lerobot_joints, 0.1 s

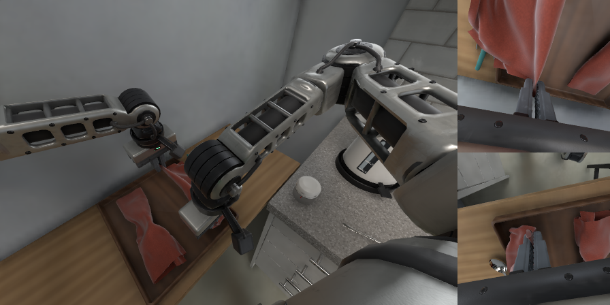R joints 93 27 -105 135 -106 78 84, 281 -55 63, 13 5 -99, -43 90 -1, 3. L joints 91 15 -100 86 -100 81 -82, 491 35 63, 17 7 -98, -43 90 -1, 6. Torso joints 476. Base. Head -22 45. Camera 115 -30 442, 66 -27 -71, -38 -93 0
{"right_j1.pos": 92.9, "right_j2.pos": 27.0, "right_j3.pos": -104.7, "right_j4.pos": 134.8, "right_j5.pos": -105.8, "right_j6.pos": 78.2, "right_j7.pos": 84.5, "right_grip.pos": 3, "left_j1.pos": 90.5, "left_j2.pos": 15.3, "left_j3.pos": -100.4, "left_j4.pos": 86.2, "left_j5.pos": -99.7, "left_j6.pos": 80.5, "left_j7.pos": -82.0, "left_grip.pos": 6, "t1.pos": 476.1, "forward.pos": 0.0, "left.pos": 0.0, "turn_left.pos": 0.0, "pan.pos": -22.0, "tilt.pos": 45.0}

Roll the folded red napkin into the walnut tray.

{"right_j1.pos": 92.3, "right_j2.pos": 25.1, "right_j3.pos": -104.6, "right_j4.pos": 134.4, "right_j5.pos": -106.3, "right_j6.pos": 78.5, "right_j7.pos": 86.0, "right_grip.pos": 0, "left_j1.pos": 90.5, "left_j2.pos": 17.2, "left_j3.pos": -100.7, "left_j4.pos": 88.3, "left_j5.pos": -100.1, "left_j6.pos": 80.3, "left_j7.pos": -81.7, "left_grip.pos": 5, "t1.pos": 476.1, "forward.pos": 0.1, "left.pos": 0.0, "turn_left.pos": 0.0, "pan.pos": -22.0, "tilt.pos": 45.0}
